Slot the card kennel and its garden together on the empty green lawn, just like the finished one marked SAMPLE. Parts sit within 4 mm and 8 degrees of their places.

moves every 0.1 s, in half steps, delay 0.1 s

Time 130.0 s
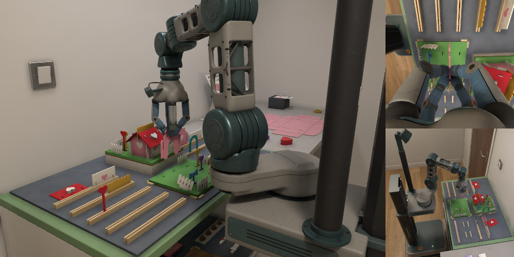C516 R485573491499600499481500598004t500488656i512500656m500511657r489500656e519486432

R539570515
R518556508
R509542502
R502526500
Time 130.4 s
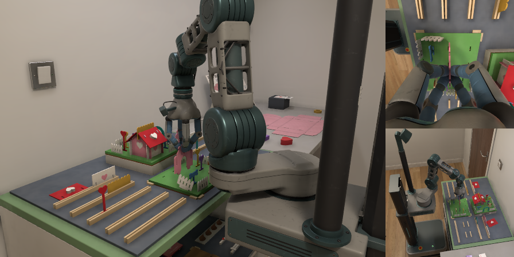C516 R493587494500600499481501598004t500489656i511500656m500511656r489500656e518487437

hold
R500502500
hold
hold
hold
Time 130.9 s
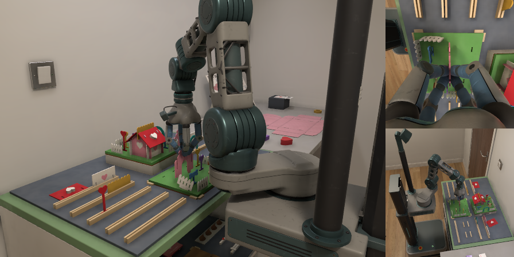C516 R493589494500600500481500598004t500489656i511500656m500511656r489500656e518487438

hold
R501502498502500501500
R505506495505500503500
R507508494
R503508497
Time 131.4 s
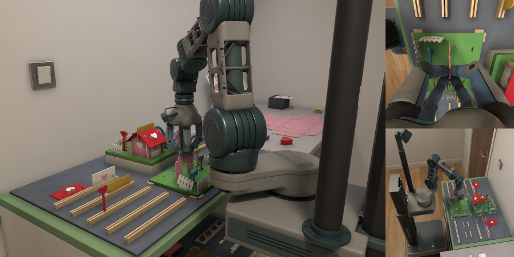C516 R494590494499600502481498598004t500489656i511500656m500511656r489500656e519487436

R500510500
R500510500
R500510500
R500510500
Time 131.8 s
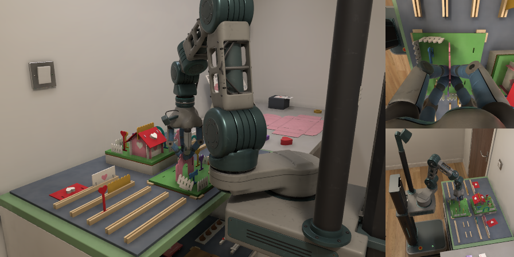C516 R494592493499600502481498598004t500489656i511500656m500511656r489500656e518487437

R500510500
R500510500
R500508500
hold
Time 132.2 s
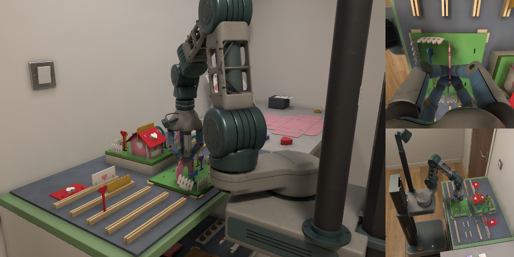C516 R494594494499600502481498598004t500489656i511500656m500511656r489500656e518487438

hold
Rt500507497i487501493m499486493r513501493
Rt500502499i496500498m500496498r504500498
Rt500499500i501500500m500501500r499500500
Rt500497500i503500500m500503500r497500500
Rt500495500i505500500m500506500r494500500
Rt500489501i511500500m500511500r489500500
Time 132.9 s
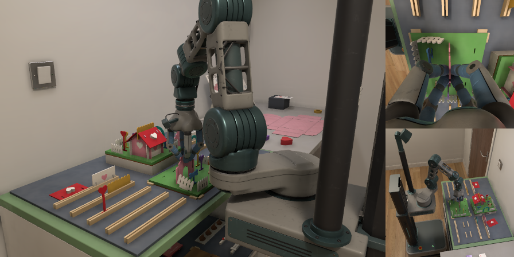C516 R494594493499600502481498598010t500486656i514500657m500514657r486500657e518487438

Rt500489501i510500500m500511500r489500500
Rt500495501i506500501m500506501r494500501
hold
hold
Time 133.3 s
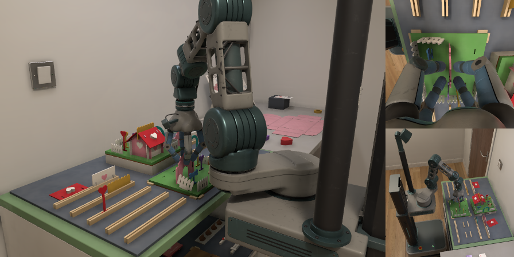C516 R494594493499600502481498598030t500476657i524500657m500524658r476500657e518487438

Rm500499500
R500498500
R500494500
R500480500
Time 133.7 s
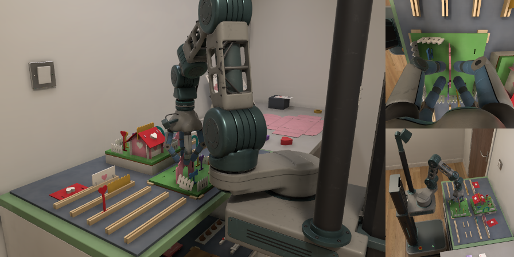C516 R494594493499600502481498598029t500476657i524500658m500524658r476500658e518487438

R500462502
R499442504
R499426513
R496416540
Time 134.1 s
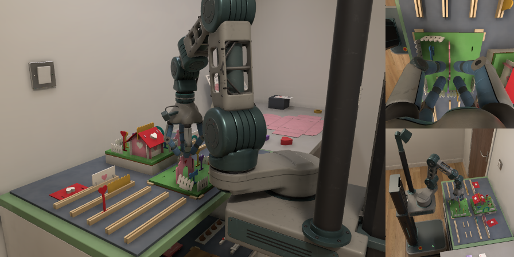C516 R493584494499600502481498598028t500476657i524500658m500524658r476500658e520486433

R494416572
R493436601498500499500
R493458615496500499500e472518600
R491478624
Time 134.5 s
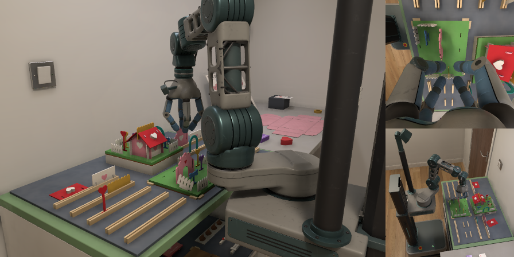C516 R492569510500600501481499598028t500476657i524500658m500524658r476500658e516488446

R491494626
R490506631500500500500
R492516628
R491524626
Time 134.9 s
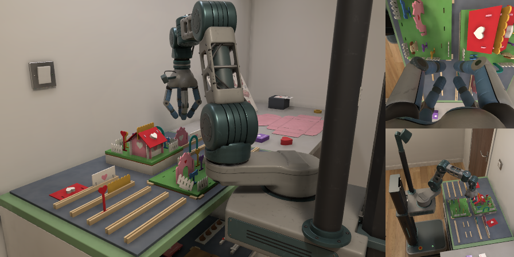C516 R490567536500600499481501598028t500476657i524500658m500524658r476500658e512494472

R491532624
R492544622
R492554614
R492568597
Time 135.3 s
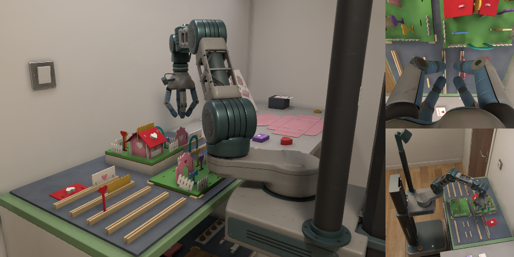C516 R488574562500600499481501598028t500476657i524500658m500524658r476500658e510506497

R495576576
R497572544
R498560517e494530516
R499546502
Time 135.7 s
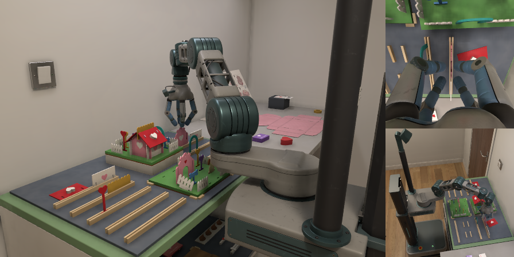C516 R488589575500600499481501598028t500477657i524500658m500524658r476500658e509515507

R500532500
R502518500
hold
hold
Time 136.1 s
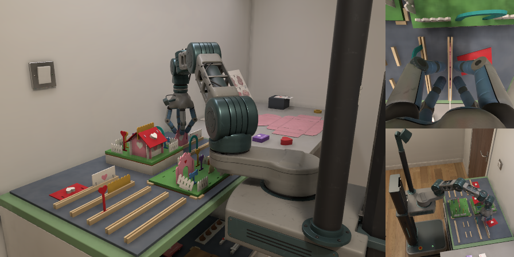C516 R488595575500600500481500598028t500477657i524500658m500524658r476500658e508516507

hold
R499500502
R499500504
R499500502
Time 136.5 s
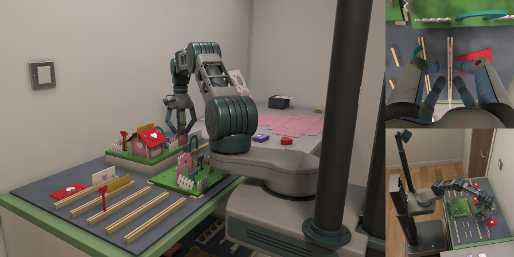C516 R487595575500600500481500598028t500477657i524500658m500524658r476500658e508517508

hold
hold
Rt500505500i495500500m500494500r505500500
hold
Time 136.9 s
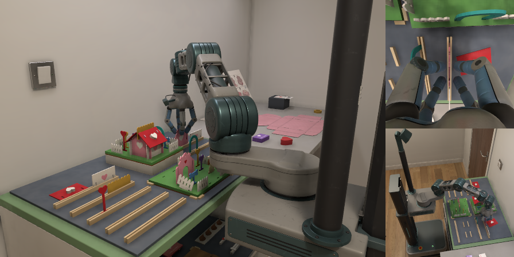C516 R487595576500600500481500598028t500477657i524500658m500524658r476500658e508517508

Rt500505500i495500500m500494500r506500500
Rt500505500i495500500m500494500r506500500
Rt500505500i495500500m500494500r506500500
Rt500505500i495500500m500494500r506500500
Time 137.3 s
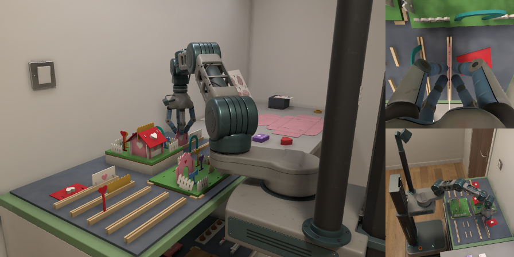C516 R487595576500600500481500598013t500484658i517500658m500516658r483500658e508517508

Rt500505500i495500500m500494500r506500500
Rt500500499i494500500m500499499r501500499
R500498500t500503498i495500497m500493496r506500497
R500496500t500509495i488500492m500485491r514500492
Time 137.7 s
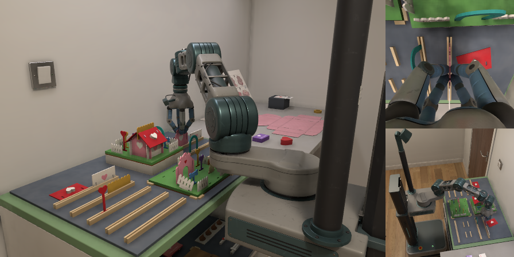C516 R487594576500600500481500598009t500486658i513500659m500513659r486500658e508517508

R500486500t500514493i482500488m500479488r521500488
R500474500t500514493i480500488m500478487r521500487
R500458498i481500489
R499444496
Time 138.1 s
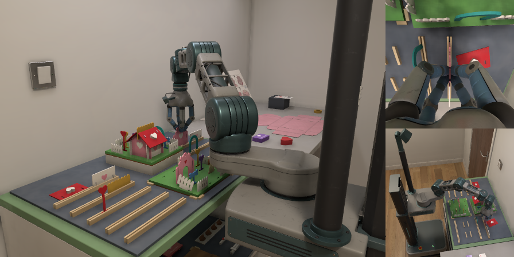C516 R487590576500600500481500598004t500488657i512500657m500511657r488500657e509515507

R498428478
R497416449
R494418419
R488432398
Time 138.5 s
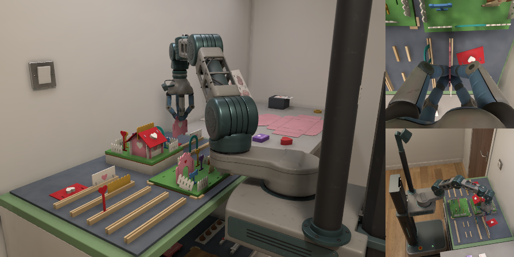C516 R487575568499600501481499598004t500489657i512500657m500511657r488500657e509505497

R489454383
R489474375
R488492371
R488504371
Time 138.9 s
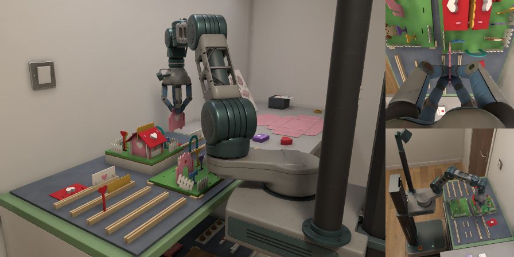C516 R484566544499600501481499598004t500489657i512500657m500511657r488500657e510494473

R488518373e505478391
R489532375
R491548385
R491560401
